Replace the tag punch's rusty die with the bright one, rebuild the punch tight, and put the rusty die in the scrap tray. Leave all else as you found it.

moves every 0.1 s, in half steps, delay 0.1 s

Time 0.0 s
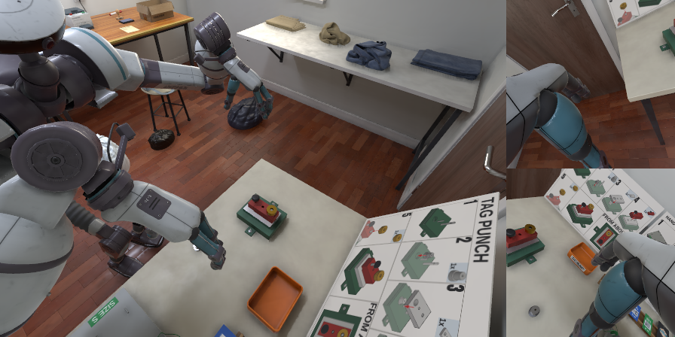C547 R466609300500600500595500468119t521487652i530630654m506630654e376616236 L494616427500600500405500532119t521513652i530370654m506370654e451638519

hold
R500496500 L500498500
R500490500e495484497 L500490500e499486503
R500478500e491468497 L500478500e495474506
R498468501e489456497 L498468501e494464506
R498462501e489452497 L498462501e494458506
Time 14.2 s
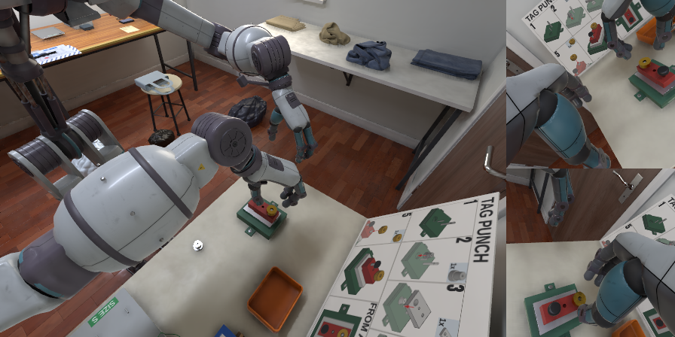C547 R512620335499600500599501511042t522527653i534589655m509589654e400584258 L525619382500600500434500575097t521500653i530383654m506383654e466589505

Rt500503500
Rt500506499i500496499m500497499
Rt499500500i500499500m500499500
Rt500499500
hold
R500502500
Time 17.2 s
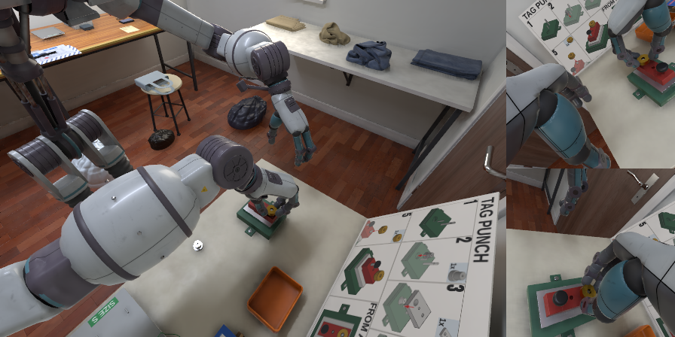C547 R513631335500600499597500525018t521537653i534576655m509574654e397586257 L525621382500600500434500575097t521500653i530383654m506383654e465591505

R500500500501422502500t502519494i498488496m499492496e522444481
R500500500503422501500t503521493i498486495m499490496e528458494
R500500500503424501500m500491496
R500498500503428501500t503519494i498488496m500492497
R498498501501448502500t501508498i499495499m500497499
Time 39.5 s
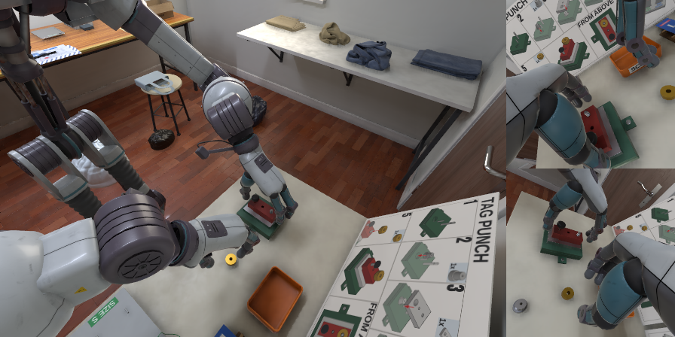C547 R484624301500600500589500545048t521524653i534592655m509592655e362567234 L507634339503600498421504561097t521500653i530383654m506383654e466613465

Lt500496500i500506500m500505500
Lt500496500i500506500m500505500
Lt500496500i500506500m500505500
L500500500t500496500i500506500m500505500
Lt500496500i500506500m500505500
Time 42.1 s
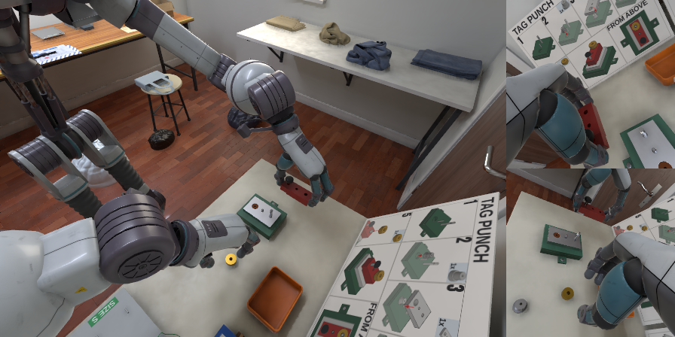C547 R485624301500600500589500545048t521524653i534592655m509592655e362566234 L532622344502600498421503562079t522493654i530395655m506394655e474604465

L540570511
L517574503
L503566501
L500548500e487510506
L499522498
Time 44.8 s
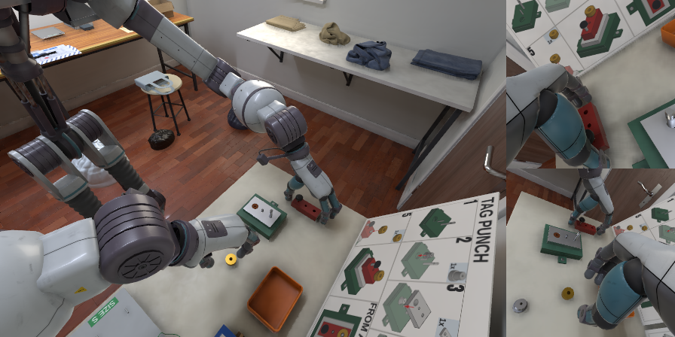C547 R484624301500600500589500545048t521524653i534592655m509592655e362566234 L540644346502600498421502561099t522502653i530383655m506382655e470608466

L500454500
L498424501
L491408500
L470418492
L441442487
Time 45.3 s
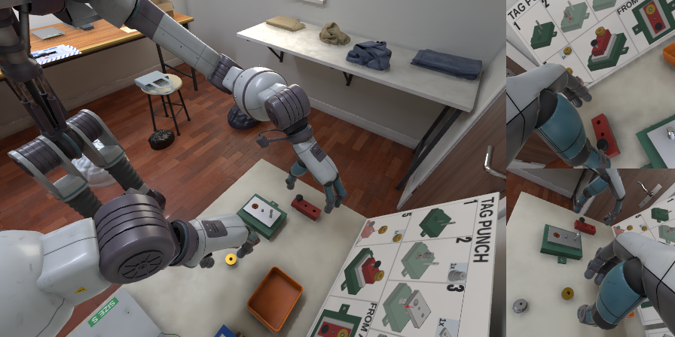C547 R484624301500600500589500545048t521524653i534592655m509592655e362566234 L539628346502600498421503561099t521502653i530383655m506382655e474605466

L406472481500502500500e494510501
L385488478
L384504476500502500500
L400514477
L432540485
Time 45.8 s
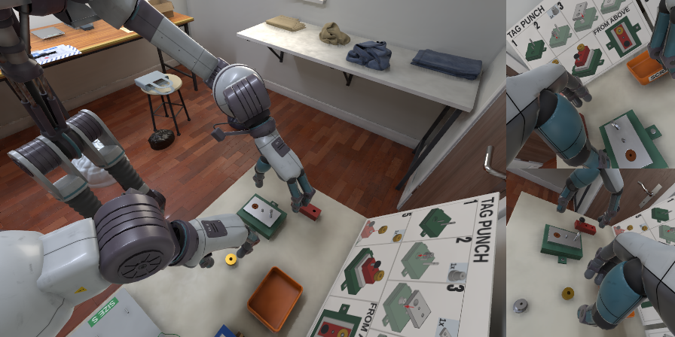C547 R484624301500600500589500545048t521524653i534592655m509592655e362567234 L514623341503600497421504562099t521502653i530383655m506382655e471608465

L462564493
L486562498
L497548497
L501524497
R500500500 L500510500
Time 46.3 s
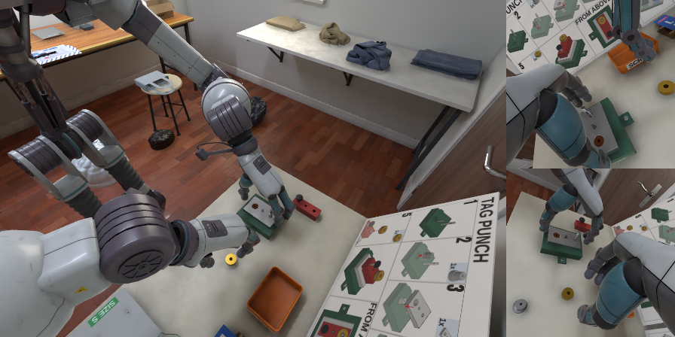C547 R484624302500600500589500545048t521524653i534592655m509592655e362567234 L506636339503600498421503562099t521502653i530383655m506382655e464614466

hold
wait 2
Rt500496501i499505501m499495498
Rt500485502i496518502m498479485
Rt500473501i494528501m498465461
Rt501471498i491527497m500472451
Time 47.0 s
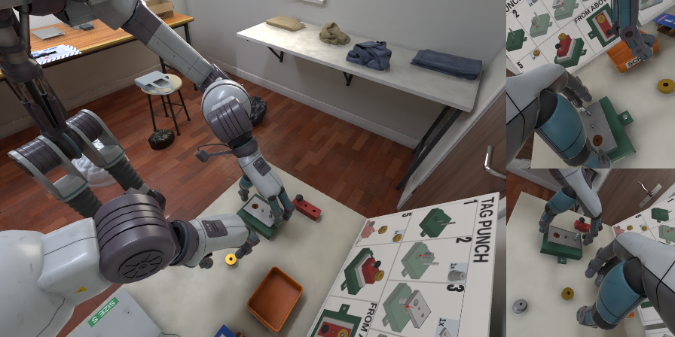C547 R484624302500600500589500545053t521518654i532600656m508583649e362567234 L506636339503600498421503562099t521502653i530383655m506382655e464615466

Rt500478497i492517496m501487460
Rm501497483
Rt500495499m501499493
Ri499502499m500500496
hold
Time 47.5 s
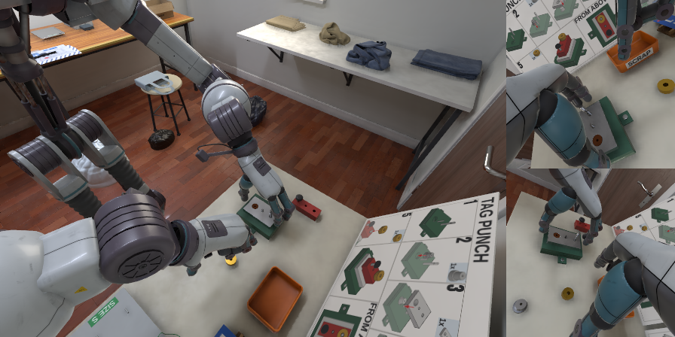C547 R484624302500600500589500545084t521487652i522628653m508554596e362567234 L506636339503600498421503562099t521502653i530383655m506382655e464615466

hold
Ri500503499 L502504499500502500500
L502506499
L500508500
L500506500
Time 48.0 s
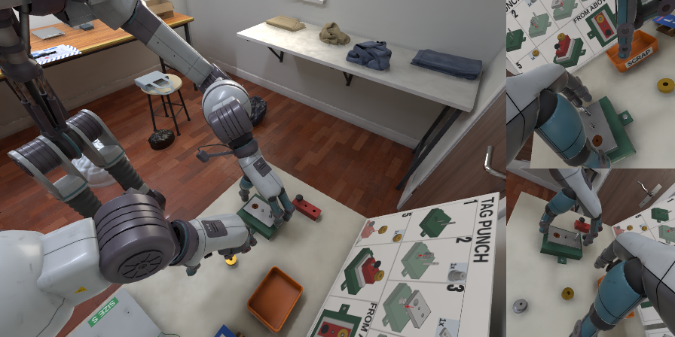C547 R484624301500600500589500545085t522486652i522628653m508554593e362567234 L507637339503600498422503562099t521502653i530383655m506382655e464614466

L500508500
L500508500
L500508500
L500508500
L500508500
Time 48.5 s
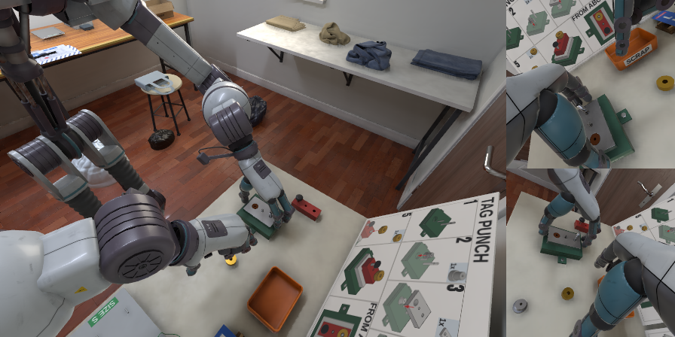C547 R484624301500600500589500545085t522486652i522628653m508554593e362567234 L507639339502600498422503562099t521502653i530383655m506382655e463615467

L500508500
L502506499e503496503
L502506499
L500500500t500499501
hold
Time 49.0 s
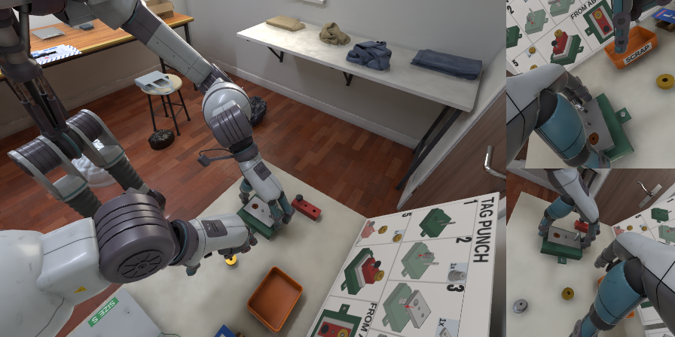C547 R484624302500600500589500545085t522486652i522628653m508554593e362566234 L507640339502600498422503562100t521503653i530383655m506382655e463615467

L500500500
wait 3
Lt500499500i500502500m500502500
Lt500496500i500504500m500505500
Li500504500
Lt500496500i500505500m500500499
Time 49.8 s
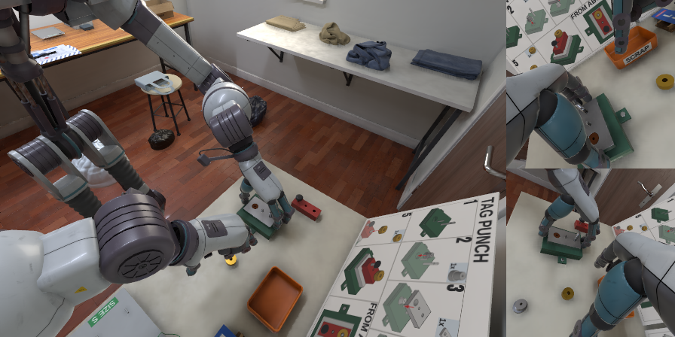C547 R484624302500600500589500545085t522486652i522628653m508554593e362567234 L507640339502600498422503562097t521502653i530385655m506384655e463615467

Lt500495500i500499500
Lt500495500i500499500
Lt500494500
Lt500494500m500500501
Lt500494501i500503501m500503501
Lt501487501i500509501m500506500
Lt501479501i499514501m500508500
Lt501479500
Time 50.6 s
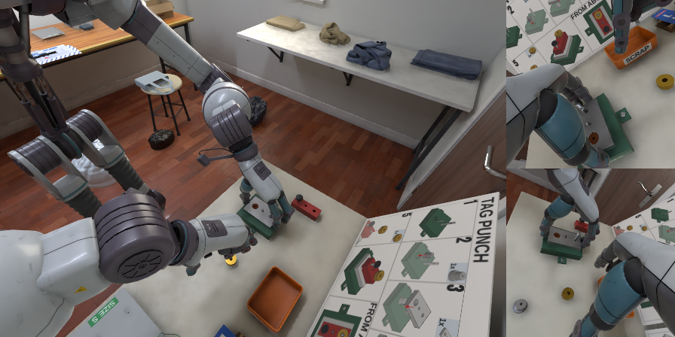C547 R484624302500600500589500545085t522486652i522628653m508554593e362566234 L507640339502600498422503562090t521497653i530387655m506386654e463615467

Lt501478500i500513500
hold
Lt501479500
Rt500508501i500497501 L502494499
Rt500511501i500493501 L502478499
Rt500512501i500491501 L502460499
Rt500511500i500491500 L499450498
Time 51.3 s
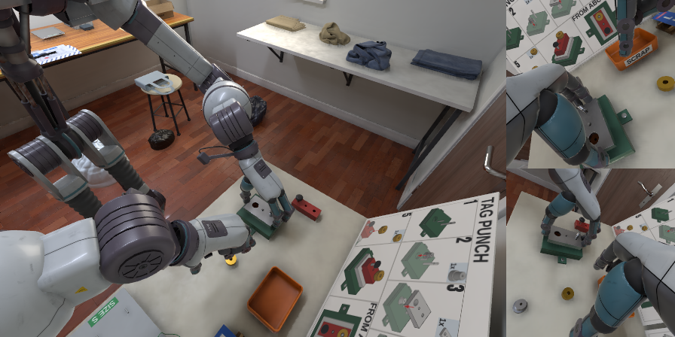C547 R485624302500600500589500545072t522496653i522621655m508554593e362567234 L507637339502600498422503562089t521496653i530388655m506387655e464614467

Rt499510500i499494498 L499446498
Rt500510500 L500444500
Rt500509498i500496499 L504448509
Rt501510491i500493500 L510460526
R504500509500498500500t502511484i500491496 L518476553
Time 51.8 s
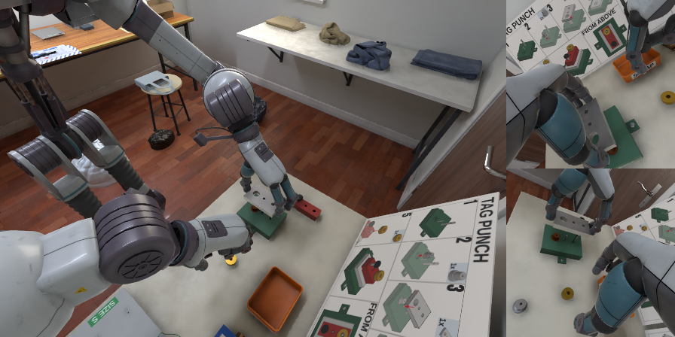C547 R484624301500600500589500545050t522512652i521610654m508554593e362566234 L507624340503600497422504563089t521496653i530388655m506387655e468611465

R512500526500492500500t502509483i501490490 L527488584
R523500551500484500500t501506489i502491485 L535496607500498500500
R534500579500478500500t501507496i503491486 L539500621
R545502598500472500500i502491492 L538508619
R549504608500468500500t500505500i502491497e600518542 L537518606500500500500
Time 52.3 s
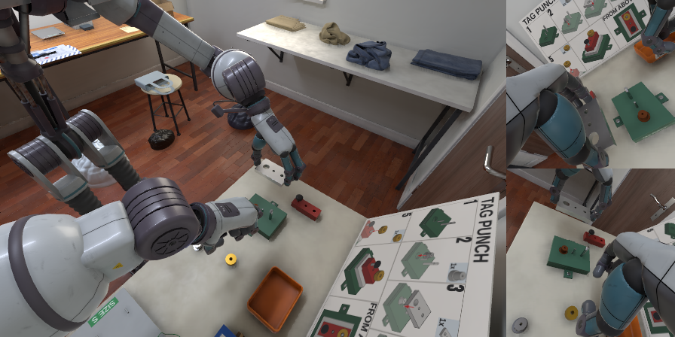C547 R490624314500600500583500556026t524526634i524592637m508554593e370569237 L515622365503600498422504562089t521496653i530388655m506387655e466605485

R549506608500468500500t500504500i501496499 L529536583
R545508605500468500500t500500499i500500499m500500499 L517558552
R537522591500472500500i500498500m501500500 L505566526e474502529
R528544566500480500500t500501500i500497500 L502556510e482506513
R515560539500488500500t500504500 L501534502e489506505
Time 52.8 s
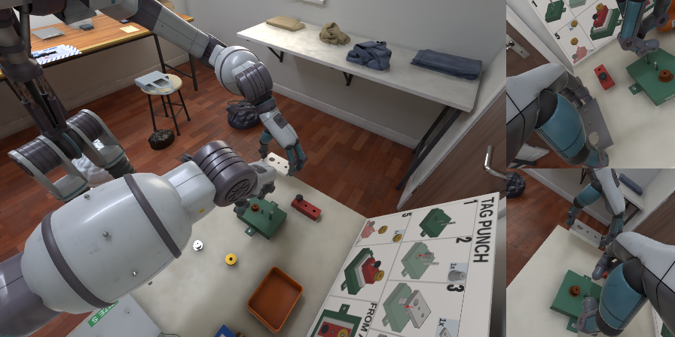C547 R502628340500600500565500576020t524529633i525585635m509554593e395575249 L520634381503600498422504562089t521496653i530388655m506387655e458600504

R506554517t500501500m499500500 L499516498
R502534504t500504498i501495498m499500498 L497504499
R500514500t500501500i500499500m499500500
Rt500501500i500498500
Rt500500501i500502501m500500501
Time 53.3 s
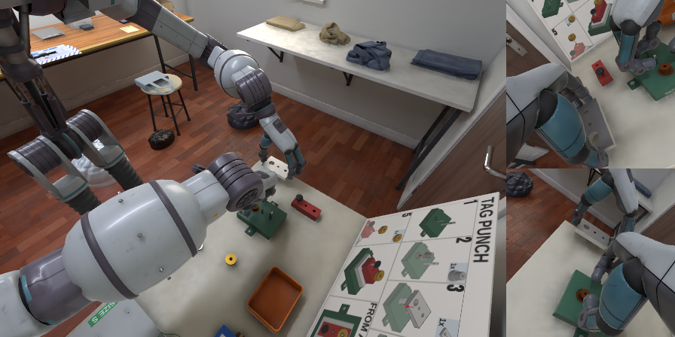C547 R503637343500600500562500578014t524534633i526581635m508554592e399580254 L520638381503600498422504562089t521496653i530388655m506387655e456600504

hold
R499502498
R501504497
R501508497
R499510498
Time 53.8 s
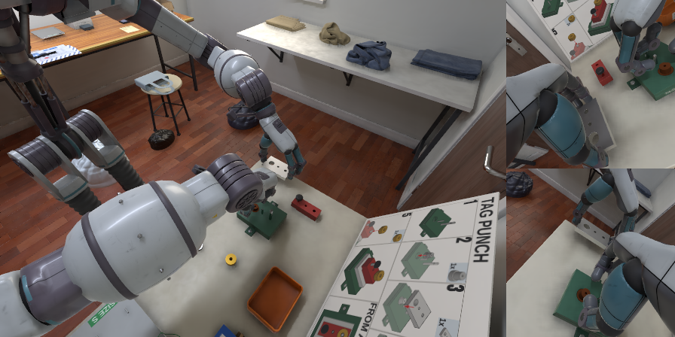C547 R503638343500600500562500578014t524534633i526583635m508554593e399580254 L521638381503600498422504562089t521496653i530388655m506387655e456600504

R500512500
R500512500
R500512500
R499512498
R499510498
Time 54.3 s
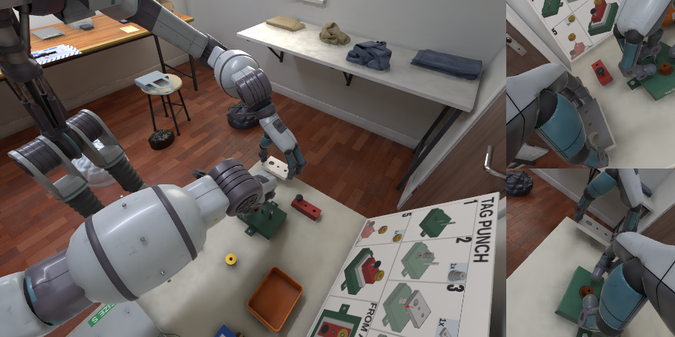C547 R503641343500600500562500578014t524534633i526583635m508554593e398581255 L521638381503600498422504562089t521496653i530388655m506387655e456600504

R500510500
R500510500
R500510500
R500508500
hold
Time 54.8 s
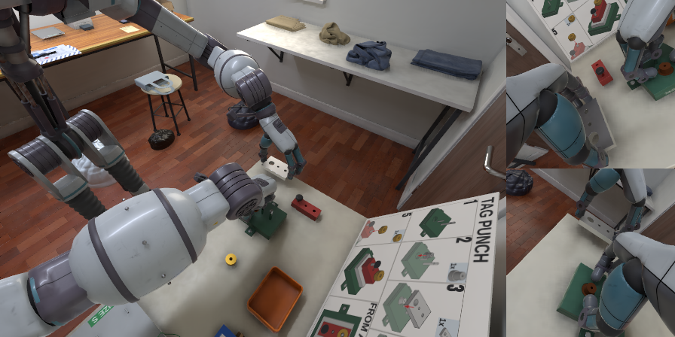C547 R503644343500600500562500578014t524534633i526583635m508554593e398582255 L521638381503600498422504562089t521496653i530388655m506387655e456600504

R499504503
R499504503
R500504500t500503500i500497500
R500500500t500505500i500495500
hold
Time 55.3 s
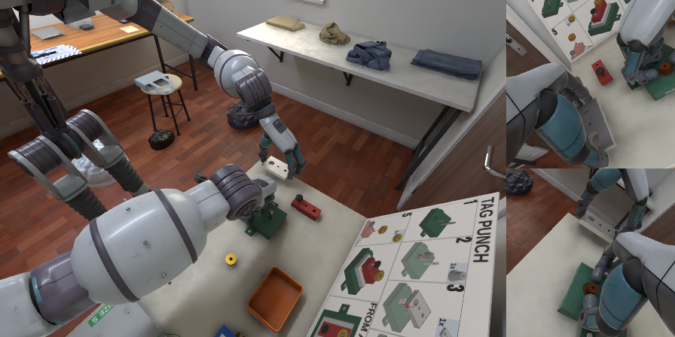C547 R503645343500600500562500578012t524535633i526581635m508554593e398583256 L520638381503600498422504562089t521496653i530388655m506387655e456600504

Ri501495500
Ri501495500
Rt499501500i500496500
Rt500503500i499500500
Rt500500499i500499499
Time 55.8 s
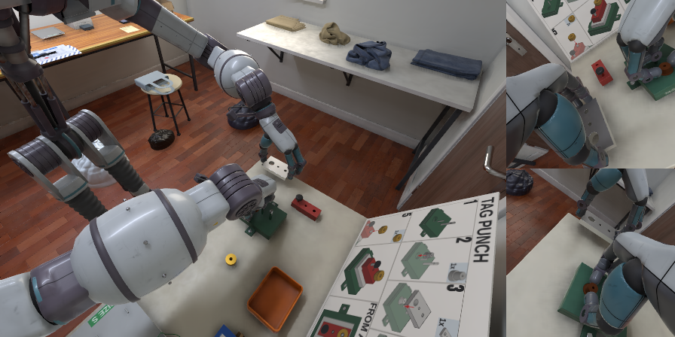C547 R503644343500600500562500578005t524539634i527575635m508554593e398583256 L521638381503600498422504562089t521496653i530388655m506387655e456600504

Rt501503498i501496498m500500497
Rt501505497i501493497m501499496
Ri501495498m501500496
Rt500506498i501494498m500500496
R499494498m500500496
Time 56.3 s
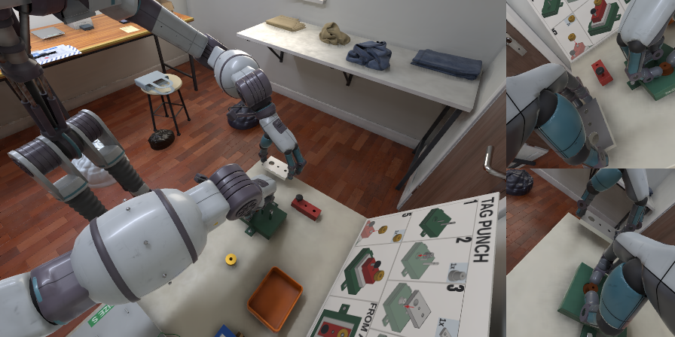C547 R503645343500600500562500578004t525540632i527573634m509554588e398583256 L521638381503600498422504562089t521496653i530388655m506387655e456600504

R501488497i501494498m500500496
R502478499t501506498m500500496
R498472501
R497462499m500500496
R499462498
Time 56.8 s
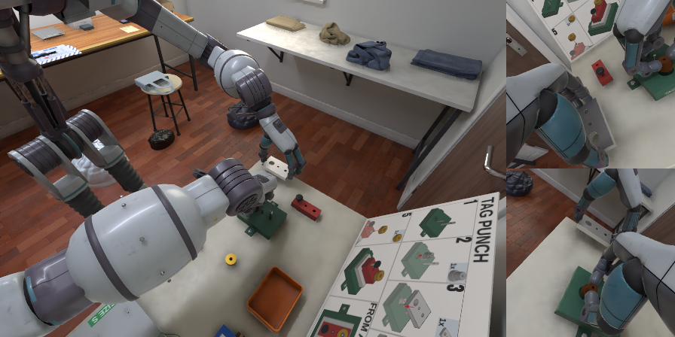C547 R503640343500600500562500578003t524540633i527573635m509554582e398582255 L521638381503600498422504562089t521496653i530388655m506387655e456600504

R499474498
R500490500i501494497m500502498
hold
hold
R502480490
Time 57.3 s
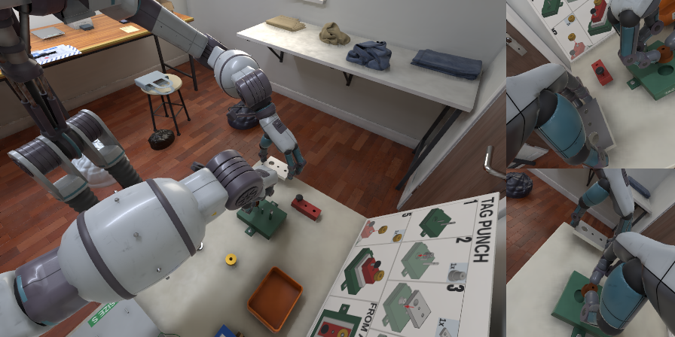C547 R503635343500600500562500578004t524540633i527573635m509556578e398579254 L521638381503600498422504562089t521496653i530388655m506387655e456600504

R505462476500502500500
R511450451499512498500
R515458425500522500500
R520470399502532499500e462474465
R522488383502538499500e456478465
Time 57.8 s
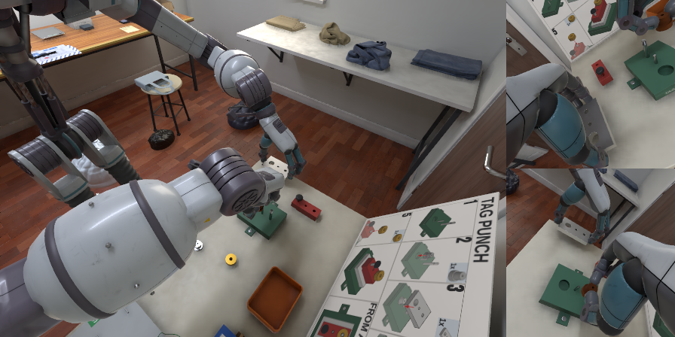C547 R506626331500600500570500571004t524540633i527573635m509556578e396575250 L521638381503600498422504562089t521496653i530388655m506387655e456600504

R523500380500542500500
R525500381500542500500
R528502382500540500500
R527508385499538498500
R523528404499530498500
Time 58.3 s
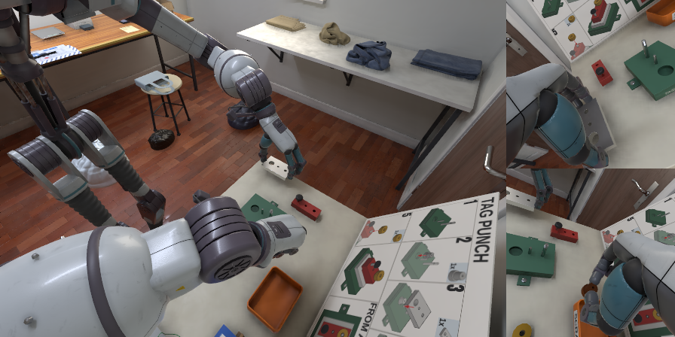C547 R512625299500600501591500541004t524540633i527573635m509556578e385571243 L521638381503600498422504562089t521496653i530388655m506387655e456600504

R515548427497520499500e487508499
R510552458497510499500e495510502
R504542479497504499500
R499526494 Lt502479500i499513500
R500508500
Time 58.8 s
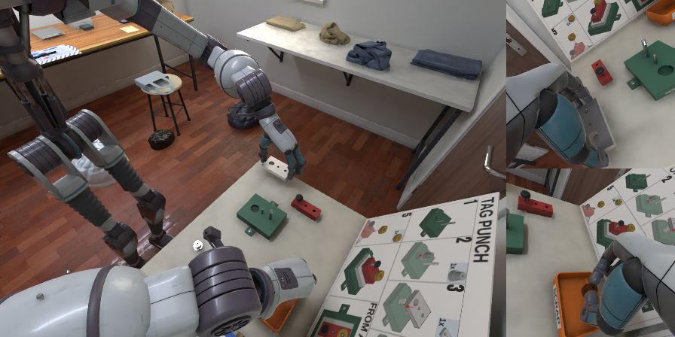C547 R515636285500600500596500529004t524540633i527573635m509556578e382573242 L521638381503600498422504562089t521496653i530388655m506387655e456600504

hold
hold
hold
R500500500
R498502501
R496506502
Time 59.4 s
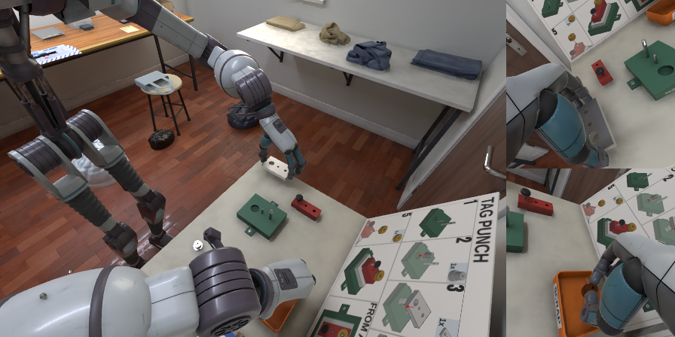C547 R515636285501600500596500529004t524540633i527573635m509556578e382574243 L521638381503600498422504562089t522496653i530388655m505387655e456600504

R496510502
R496512502
R496512502
R496510502
R498510501500502500500
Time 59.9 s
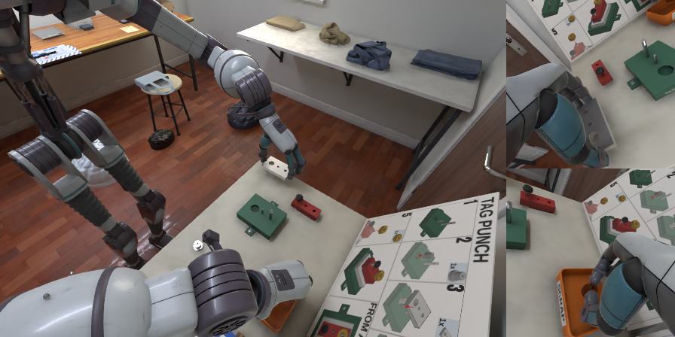C547 R514639286501600500596500529004t524540633i527573635m509556578e381575243 L521638381503600498422504562089t522496653i530388655m505387655e456600504

R498510501
R498510501
R500510500
R500512500 Lt500479500m501506499
R499512498
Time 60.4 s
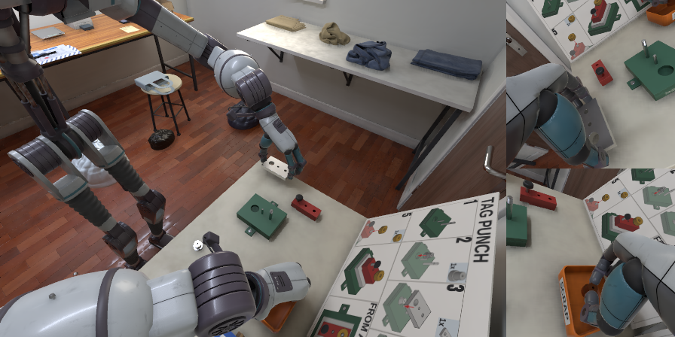C547 R514642286500600500596500528004t524540633i527573635m509556578e381576243 L521638381503600498422504562089t522496653i530388655m505387655e456600504

R499510498
R500510500
R501510502
R500512500
R500512500
